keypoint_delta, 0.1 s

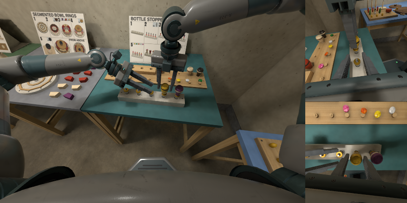R 62 363 359, 0 100 0, 96 0 -27, 50. L -14 378 369, 84 53 -11, -13 0 -99, 42. Base. Camera 471, 0 80 59, 100 0 0

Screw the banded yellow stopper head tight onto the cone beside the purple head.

R500500500505500451497500550 L500500500 B500500500
